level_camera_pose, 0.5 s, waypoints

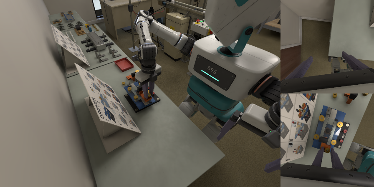R 19 539 497, 0 100 0, 77 0 63, 29. L 303 444 154, 0 100 0, -70 0 71, 128. Base. Camera 651, -4 73 68, 100 5 0
R505635374500600500577500563029 L576611288500600500430500571128 B500500500

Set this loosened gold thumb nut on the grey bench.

R505635374500600500575500566000
